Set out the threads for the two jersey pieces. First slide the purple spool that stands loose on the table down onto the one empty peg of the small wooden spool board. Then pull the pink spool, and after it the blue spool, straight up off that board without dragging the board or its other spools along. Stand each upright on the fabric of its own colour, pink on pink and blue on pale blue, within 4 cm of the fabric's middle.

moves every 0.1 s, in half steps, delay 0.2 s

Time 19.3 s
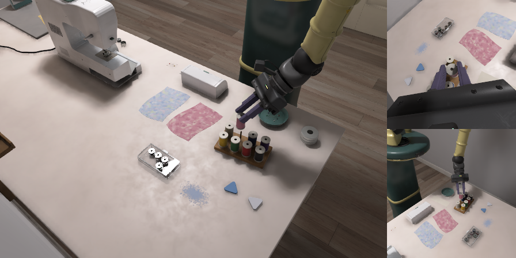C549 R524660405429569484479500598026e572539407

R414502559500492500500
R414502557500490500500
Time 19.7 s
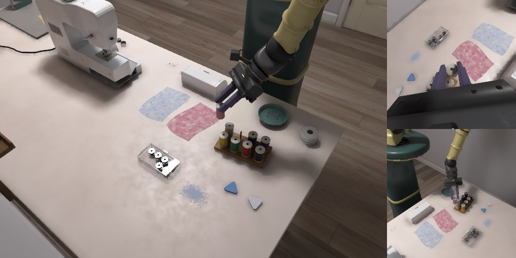C549 R508659416430569480473500596026e555543405

R439550544
R460566532500498500500
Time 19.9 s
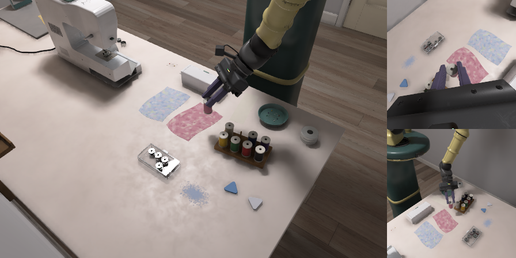C549 R499661422431569478470500595026e545548405

R483562515
R496552508
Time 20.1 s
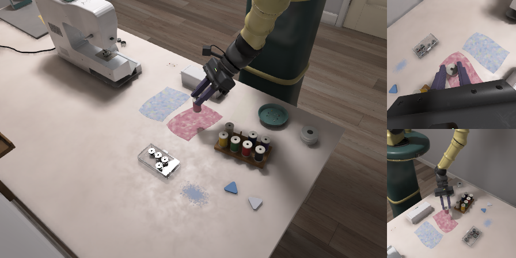C549 R493667426431569477469500595026e539557405

R502536502e502538500
R502522500e506526500
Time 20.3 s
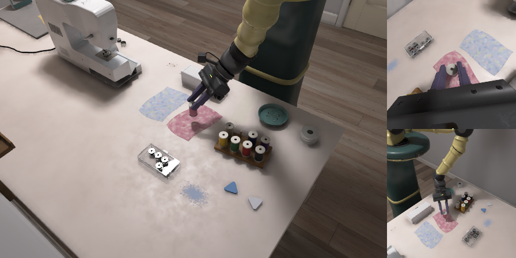C549 R491674427431569477468500595026e538563406

R502508500e508514500
R502502502e502504500
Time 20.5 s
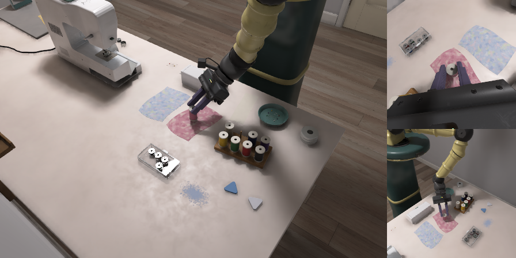C549 R491678428431569477468500595026e539566405

hold
hold
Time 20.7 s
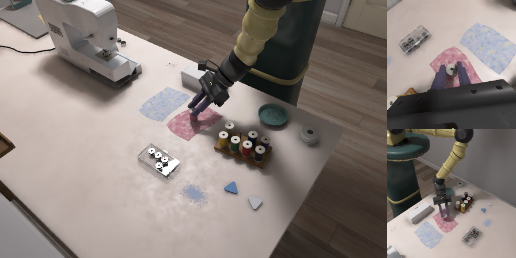C549 R491678427431569477468500595026e539566405

R500498498
hold
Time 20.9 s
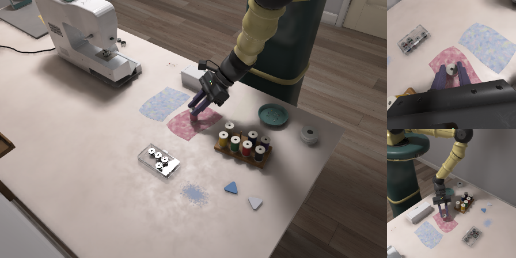C549 R492678428431569477468500595026e539566406

R500500500
R500504500
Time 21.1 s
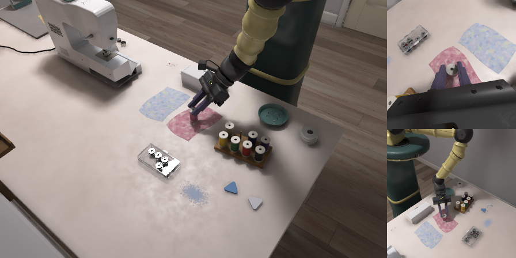C549 R492678428431569477468500595026e539566406

hold
R500502500
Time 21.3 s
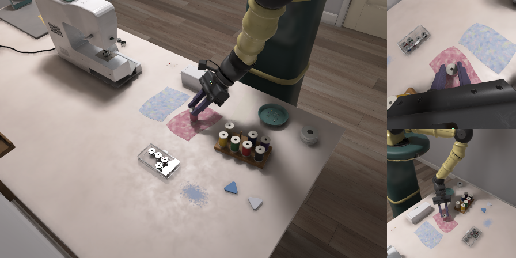C549 R492678428432569477468500595026e539566405

R498500502498500500518
hold
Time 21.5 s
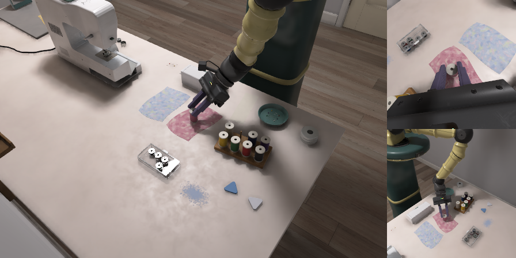C549 R492679427431569477468500595026e539567405

R500500502500500500500
hold
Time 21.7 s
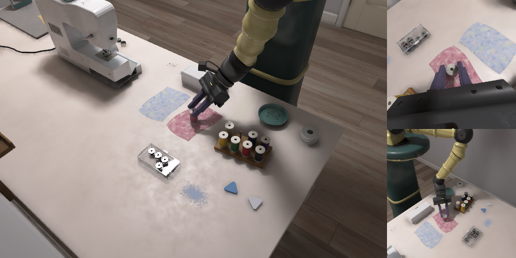C549 R491679428432569476468501595044e538567406

hold
R500498500
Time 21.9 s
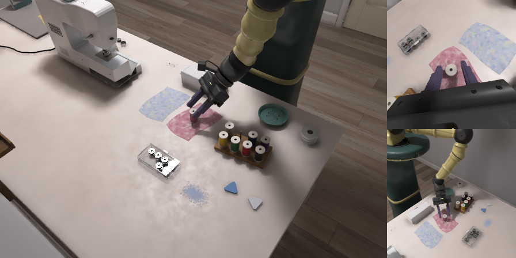C549 R491679428432569476468501595044e538567406

hold
hold
R500500500
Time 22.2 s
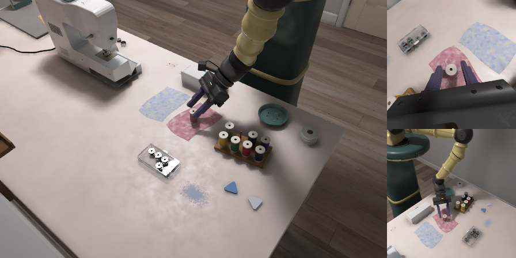C549 R491679428432569476468501595044e538567406

R500492500
R500480500
R506462498500502500500
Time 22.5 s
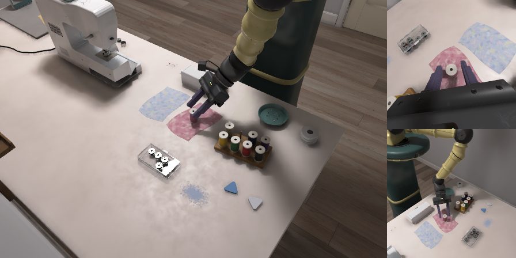C549 R491678428432569476468501595044e538566406

R512442493500504502500
R533440478500506502491
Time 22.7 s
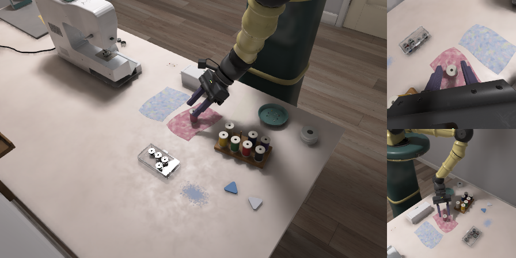C549 R492675427431569477468501595044e539563405

R559460459500508502500
R577480447500508502500e591462493
